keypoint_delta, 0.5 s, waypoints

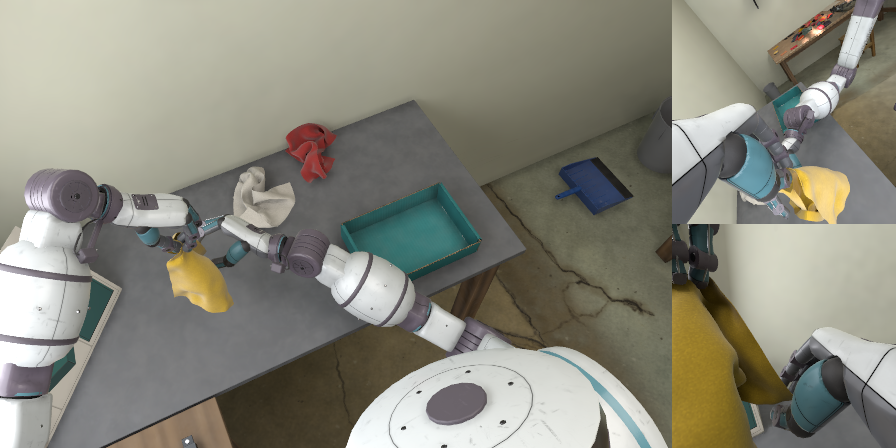R -346 1086 584, -85 44 -27, -47 -43 77, 24, tips 22 36 153, 30 79 154, 6 82 154. L -334 902 507, 0 100 0, -90 0 -44, 0, tips 21 -54 151, 29 -71 154, 6 -68 153. Base. Camera 2007, -3 85 52, 100 4 0

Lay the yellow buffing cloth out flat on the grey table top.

R500500500495496508505504492t500505501i500494500m500494501 L500500500496500498504500502t503482493i500514495m500504498 B500500500
